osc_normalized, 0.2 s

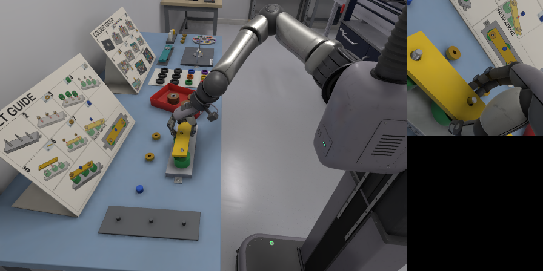R 478 -157 876, -2 -1 -100, 100 3 -2, 43, tips 12 12 105, 20 67 105, 5 67 105, -9 36 47. Base. Camera 374 466 1396, 5 -77 -64, -100 -9 3

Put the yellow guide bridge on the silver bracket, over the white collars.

[0.007, 0.007, 0.107, 0.000, 0.000, 0.000, -0.22, 0.000, -0.022, 0.001, -0.001, 0.022, 0.000, 0.000, 0.022, 0.001, 0.000, 0.000, 0.000, 0.000, 0.000, 0.000]
